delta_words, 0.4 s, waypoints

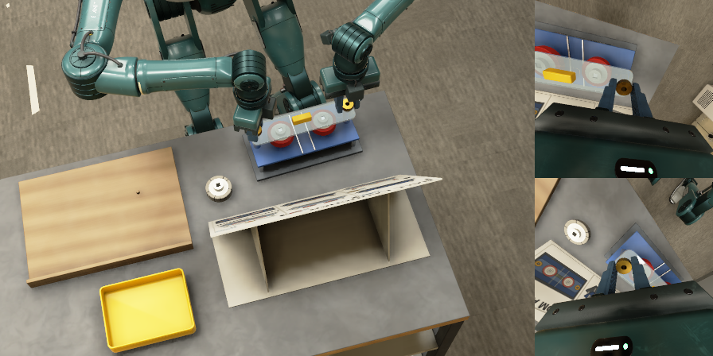R -86 1416 858, 0 100 0, 27 0 96, 26. L 106 1416 914, 0 100 0, 97 0 26, 26. Base. Camera 1533, -4 88 46, 100 4 0

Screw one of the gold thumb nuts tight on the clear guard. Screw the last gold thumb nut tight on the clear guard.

R right 1 near 1 cw 52 close 5 L away 1 cw 52 close 5 B500500500
